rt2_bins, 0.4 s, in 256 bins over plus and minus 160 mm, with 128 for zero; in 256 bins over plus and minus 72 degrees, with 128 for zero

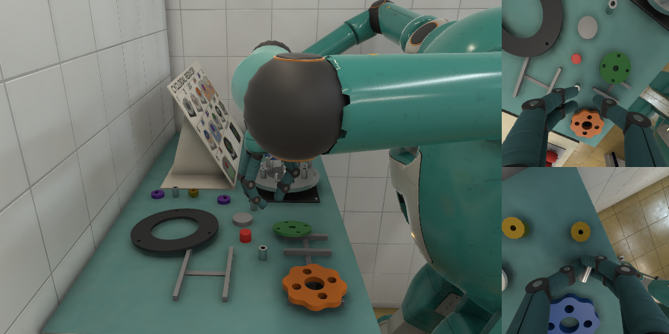R 333 -502 17, -14 -10 -98, -94 31 10, 2, tips 0 -11 144, 12 2 144, -12 14 146. L 383 93 120, 0 0 -100, -84 -54 0, 21, tips 0 20 146, 12 -18 147, -12 -19 147. Base. Camera 325 733 452, 13 -91 -39, -99 -14 0

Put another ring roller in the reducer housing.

0 128 125 129 127 128 124 255 128 128 128 128 128 128 128 126 127 128 128 128 128 128 128 213 128 128 128 128 128 128 128 128 128 128 128 128
